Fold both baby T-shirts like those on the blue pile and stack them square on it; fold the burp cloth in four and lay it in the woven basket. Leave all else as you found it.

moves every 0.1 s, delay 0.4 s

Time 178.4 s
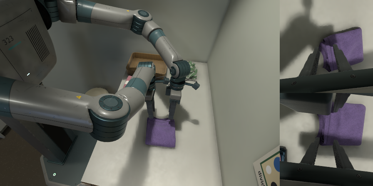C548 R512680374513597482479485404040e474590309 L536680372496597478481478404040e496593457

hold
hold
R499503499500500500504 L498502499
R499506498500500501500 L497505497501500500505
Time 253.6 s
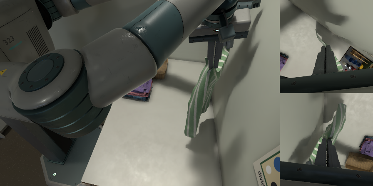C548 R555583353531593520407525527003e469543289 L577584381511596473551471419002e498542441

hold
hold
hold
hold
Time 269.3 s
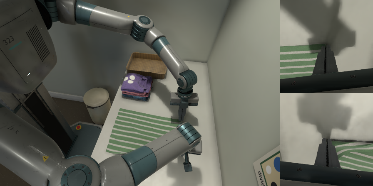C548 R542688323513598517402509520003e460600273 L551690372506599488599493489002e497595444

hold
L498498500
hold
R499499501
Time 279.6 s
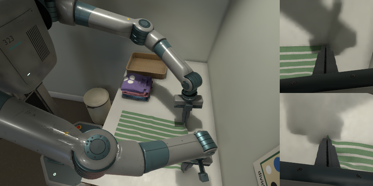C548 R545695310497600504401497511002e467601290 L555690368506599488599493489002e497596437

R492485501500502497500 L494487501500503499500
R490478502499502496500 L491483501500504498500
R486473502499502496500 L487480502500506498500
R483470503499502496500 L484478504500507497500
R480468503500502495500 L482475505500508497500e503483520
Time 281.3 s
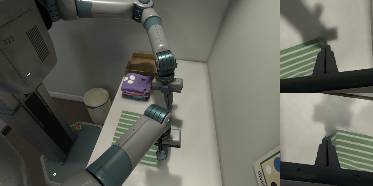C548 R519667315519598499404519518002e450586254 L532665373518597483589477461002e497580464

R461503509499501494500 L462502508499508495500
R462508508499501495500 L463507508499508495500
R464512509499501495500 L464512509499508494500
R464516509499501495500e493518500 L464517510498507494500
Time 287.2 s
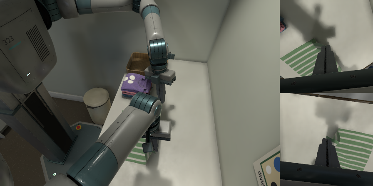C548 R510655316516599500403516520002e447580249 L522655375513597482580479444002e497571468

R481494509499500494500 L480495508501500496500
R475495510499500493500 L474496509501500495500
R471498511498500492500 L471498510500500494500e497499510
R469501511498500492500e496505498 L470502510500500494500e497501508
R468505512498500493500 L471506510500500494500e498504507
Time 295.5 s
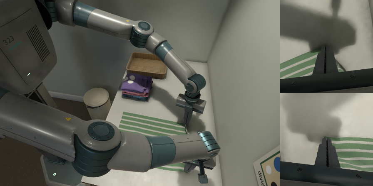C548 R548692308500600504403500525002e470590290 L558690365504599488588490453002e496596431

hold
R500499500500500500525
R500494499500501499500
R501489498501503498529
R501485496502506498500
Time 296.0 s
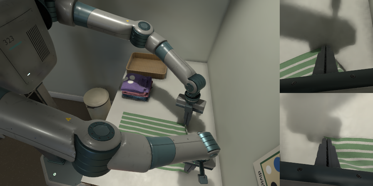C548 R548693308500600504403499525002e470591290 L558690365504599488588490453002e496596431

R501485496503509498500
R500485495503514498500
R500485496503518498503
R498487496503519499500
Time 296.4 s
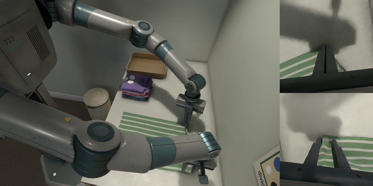C548 R549691307502600504404501527031e470590289 L558690365504599488588490453002e496596431

R497490496503517499500
R498493498503511499500
hold
hold
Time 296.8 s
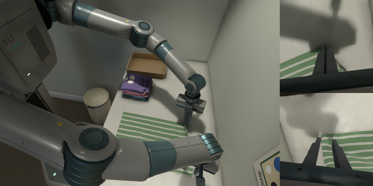C548 R549686305505600507410501544034e468586284 L558690365504599488588490453002e496596431

hold
hold
R499502500500504500500
R499505499501508501500
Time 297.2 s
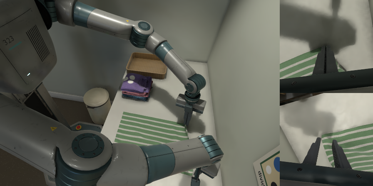C548 R549684305507599510417501555034e467584280 L558690365504599488588490453002e496596431

R499509499502512501500
R500510499502514501500
R500511499503516501500
R500511499503516501500
R500510499502515501500
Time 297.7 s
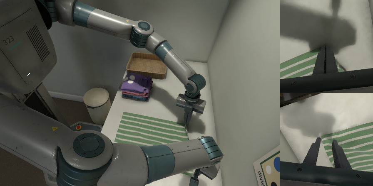C548 R549686304507599510420499561034e467585280 L558690365504599488588490453002e496596431

R500508499502512501500
hold
R499501500500503500500
hold
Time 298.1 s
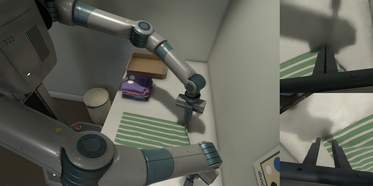C548 R550690304507599512434496575034e467588282 L558690365504599488588490453002e496596431

R498498501 L498498501
hold
hold
hold
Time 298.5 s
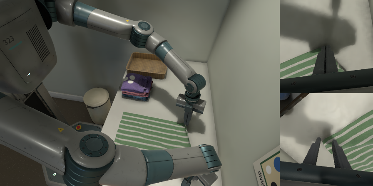C548 R550692303507599513440494580034e467591283 L558690365504599488588490453002e496596431

R498500500
R498502501
R498504501
R499505501
R499505501
R498504501
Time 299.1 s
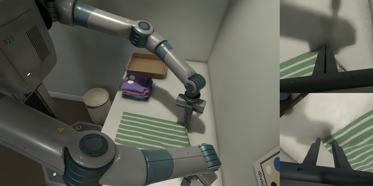C548 R550692303508599512440495580034e467590283 L558690365504599488588490453002e497596431

R498503502
R498502501500500500493
R497502502
R496502503501500500488
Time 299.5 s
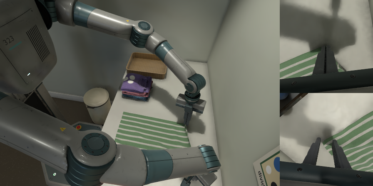C548 R550694303507599512440494580034e467592285 L558690365504599488588490453002e497596431

R496501503
R496501504500500500491
R495501505500500500490
R495501505500500500497
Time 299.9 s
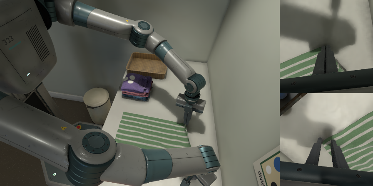C548 R550695304508599512440495580027e467593285 L558690365504599488588490453002e496596431

R495501504
R496501503500500500495
R496501503
R496502503
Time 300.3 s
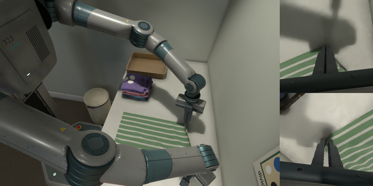C548 R550695304508599512440495580011e467592284 L558690365504599488588490453002e496596431

R496501503
hold
hold
R497501501
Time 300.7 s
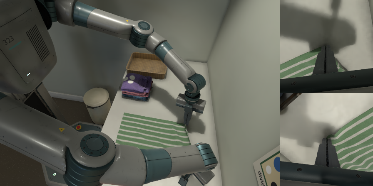C548 R549695305508599512440495580002e467592283 L558690365504599488588490453002e497596431

R495498502500499500500 L496495500
R492494503500498499500 L494491500
R489488502500496498500 L490486502
R486481502500494497500 L486482502499500499500e504487517
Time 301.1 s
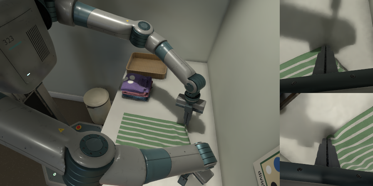C548 R549695306508599512440495580002e467592283 L558690365504599488588490453002e496596431

R483476503499492497500 L481478503
R480473504499490497500 L478474505498500498500
R477471505498488496500 L476473506498500498500
R475470506498487496500 L476473506498501498500
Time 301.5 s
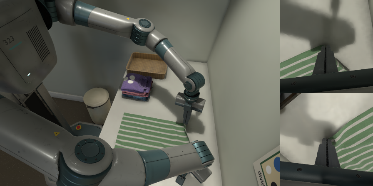C548 R546693307509599512438496578002e466589279 L556687365505599488588490453002e497594433

R474471506498487495500 L474473506498501498500
R474472506498487495500 L473472506498502498500
R472473505497486495500 L472473508499502497500e500481523
R471472505497486495500 L473474509499502497500
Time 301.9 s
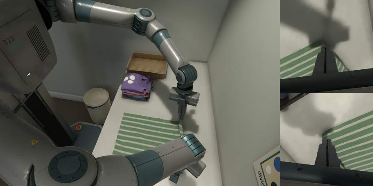C548 R539683308512599512428501570002e462579269 L548678367508599485587486453002e499587445

R471471506496486494500 L472474509499502497500
R470471507496486495500 L472473509499501497500
R469470508496486495500e487474487 L470473508499501496500
R468471508496486495500 L470473509499501496500
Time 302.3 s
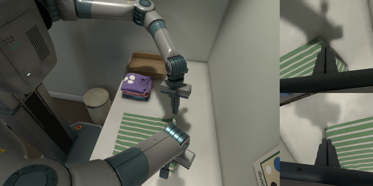C548 R530673310518598511418509556002e457569259 L539669369512598483586481452002e499580455

R468475508496486495500 L468478509500502496500
R468482508496486495500 L468483509500502496500
R469490508495487495500 L467491508500502495500
R468498508495487494500 L467498506500502495500
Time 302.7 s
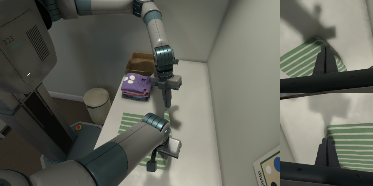C548 R520663312523597509410518540002e451560252 L529659372517597482584476451002e498574464

R466504508494487494500 L465504507501502494500e499501504
R464508509494487493500 L464508507501502494500
R465512510494487493500e498511496 L464511507501502493500
R466514510495488494500 L465515508501502494500
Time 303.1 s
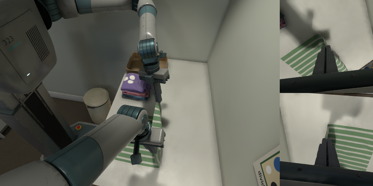C548 R508657315529595508406526523002e446553248 L517654375523595481581471449002e497570470

R467517509495488495500e497528495 L466518509501502494500
R468519508495489495500e496533494 L468521510501502494500
R470521507495490495500e498533496 L470523509500502494500
R471522507495491495500e497537498 L472525508500502495500
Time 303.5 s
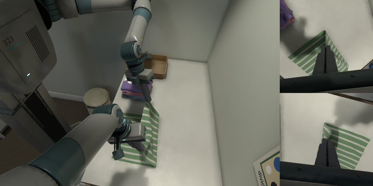C548 R496660318536593506407536505002e443556245 L505657378530594481577465447002e496572472

R473524507495492496500e495543498 L473527507501502495500
R475526507496492496500 L474527507501501495500
R477528506496493496500e491545498 L474528506501501495500
R478527505497493496500e490540499 L477526505501501495500
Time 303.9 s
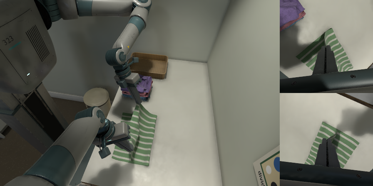C548 R485667321541591506409541490002e442566243 L494665381536591481573459445002e496580471

R481523505498494497500e490534500 L480523504501501496500
R484519505498495497500e494525502 L485520503501500497500
R488516504e495520502 L489516501500500498500
R492512503499498499500e495516501 L493513502500500498500
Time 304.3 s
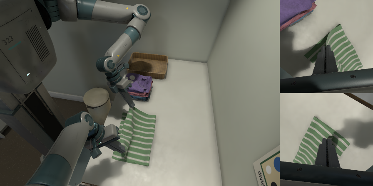C548 R476677323544589505413544480002e440581242 L484675383541589481569456443002e494591468

R496507502e496510499 L495507501
hold
hold
hold
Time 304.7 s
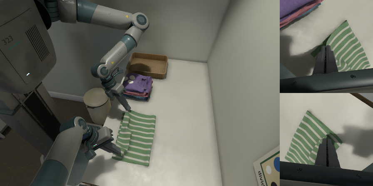C548 R471684324547588506415547474002e437592243 L479683384545588482567454442002e492600465

hold
hold
R500499500
hold
R500500500
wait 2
R499499501
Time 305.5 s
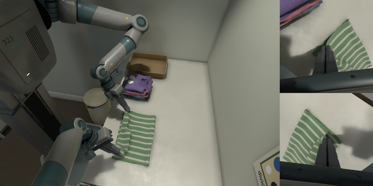C548 R470686325547588506416547473002e436594243 L479684384545587482567453442002e492602465

hold
R502496500 L501496500
R506491499 L505491500500500501500
R512483497500501501500 L511482498500500502500
R518476496501503503500 L516474496499500504500
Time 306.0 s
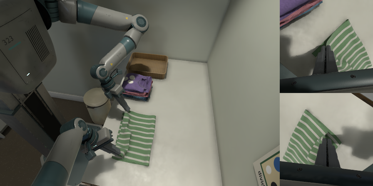C548 R470686324547588506416547473002e436594242 L479684384545587482567453442002e492602465

R523472495502504504500 L520469495499499505500
R527470495502504504500 L523467496499499505500
R528470495502505505500e508464499 L526467496499499506500
R529470495503506505500e508466502 L528468496499499506500
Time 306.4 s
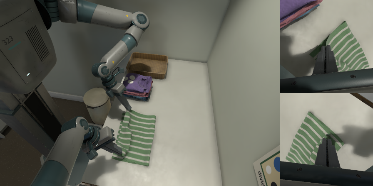C548 R473682324546588506415546474002e436592242 L481680383544588482568455442002e493599465

R530470495503506506500e507465501 L531469494499499507500
R532470493504506506500 L533471493499499507500
R534472491504506506500 L535474491499499507500
R535477491504505506500 L536477490499498507500
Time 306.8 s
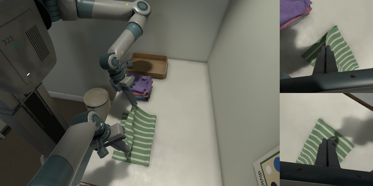C548 R483672322541591506411541480002e438581241 L490668382538591482572459444002e495587469

R536482491503505506500 L536481490499498507500
R536486491502504506500 L536485491499498507500
R532489492502504505500e512489512 L532489493499498506500
R526491493502503504500 L526492495e503491492
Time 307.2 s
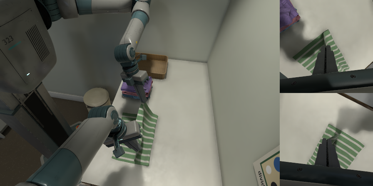C548 R495662319534594507407535489002e440569241 L503659379529594481576465445002e496575472

R514496496 L514496498e501495494
R501500499500500499500 L501499501
R487508503499498497500 L486507504501501498500
R477515506498497495500 L476513507501502496500
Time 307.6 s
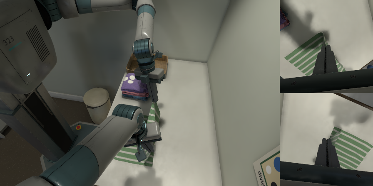C548 R508658316528596508404528495002e443564244 L516654376521596481580472447002e496570471

R471519507497496495500 L470519507501502494500
R468522507497495495500 L470523507501502494500
R468524507497494495500 L470526508501502494500
R468527506497494495500 L469526508501502494500
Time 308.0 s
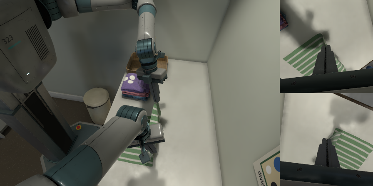C548 R508659315529595509404529495002e444562245 L516655376522596481579471447002e496568471

R469528506496494494500 L469527508501501493500
R470527507496494494500 L469528508500501493500
R470525508497495494500 L470528508500501493500
R470525507498495494500 L469527508500501493500e496531493
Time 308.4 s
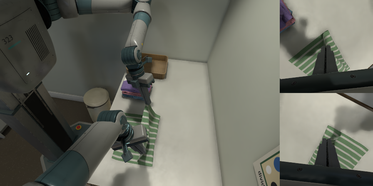C548 R497667318534594507407535487002e441569243 L505663378529594482576466444002e496575471

R471525506498496495500 L469525507501501493500
R473524506498496495500e494528501 L470524506501501494500
R477521506498496496500e496524503 L474521505501500495500
R482516505499497496500e497518503 L480517505500500496500
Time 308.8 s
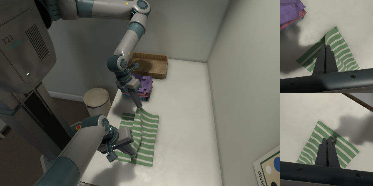C548 R487677320541591506411541479002e439580242 L494674381537591482572459443002e495586471

R488509504e497511501 L488511503500500497500
R493504502e499505501 L494505502
Re499503501 L497501501
hold
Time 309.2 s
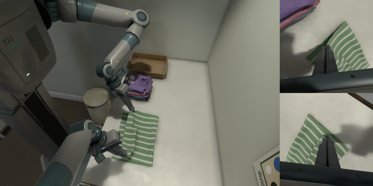C548 R477686322546589506415545474002e437590242 L484682383543588482568455442002e493597467

hold
hold
hold
hold
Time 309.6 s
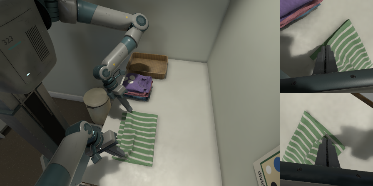C548 R475688323547588506416547473002e436593242 L482685384545587482567454442002e492602466

hold
L500500501
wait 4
L499499500
R498500501 L498500500
R495503502 L495502501499500499500
R492505502 L491505501
R489507502 L488508501499500498500
R488508502 L486509502
